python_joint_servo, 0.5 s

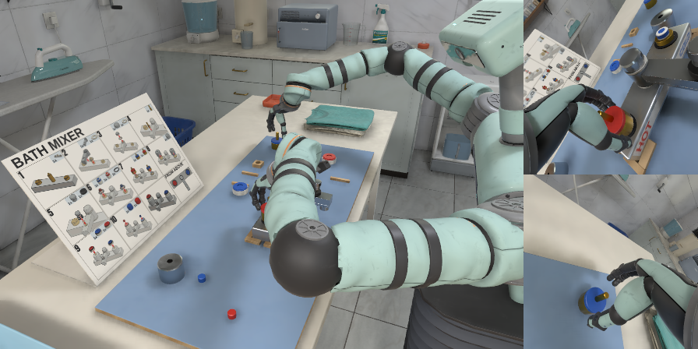R joints 117 65 -109 77 -125 73 -119, 697 -341 69, 0 0 -100, 80 -60 0, 61, tips 12 2 105, 20 76 106, 6 76 105. L joints 99 64 -73 117 88 -77 80, 547 90 77, -1 0 -100, -91 41 1, 50, tips 13 -8 105, 20 -70 106, 5 -71 105. Torso joints 133. Base. Camera 264 759 587, 36 -79 -50, -92 -40 -3
right.servo_j([2.034, 1.143, -1.900, 1.350, -2.174, 1.268, -2.084])
right.gripper.move(0.061)
right.move_thumb(0.012, 0.002, 0.105)
right.move_index(0.020, 0.076, 0.106)
right.move_middle(0.006, 0.076, 0.105)
left.servo_j([1.737, 1.109, -1.266, 2.036, 1.536, -1.352, 1.399])
left.gripper.move(0.050)
left.move_thumb(0.013, -0.008, 0.105)
left.move_index(0.020, -0.070, 0.106)
left.move_middle(0.005, -0.071, 0.105)
torso.move(0.133)
base.move(0.000, 0.000, 0.000)

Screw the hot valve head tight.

right.servo_j([2.034, 1.143, -1.900, 1.351, -2.175, 1.268, -2.083])
right.move_thumb(0.012, 0.003, 0.105)
left.servo_j([2.059, 0.853, -1.586, 1.915, 1.877, -1.962, 2.697])
left.move_middle(0.005, -0.070, 0.105)
